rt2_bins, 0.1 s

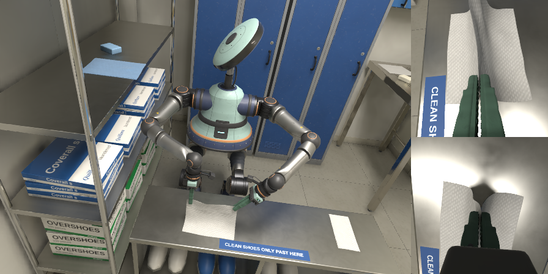R 509 -102 565, 8 1 -100, -100 -1 -8, 2. L 514 104 567, 6 -63 -77, -100 -1 -8, 2. Camera 1379 -42 1541, -82 -2 -58, -10 99 9

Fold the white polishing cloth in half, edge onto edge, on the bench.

0 130 131 142 128 120 128 237 130 131 142 127 121 128 238
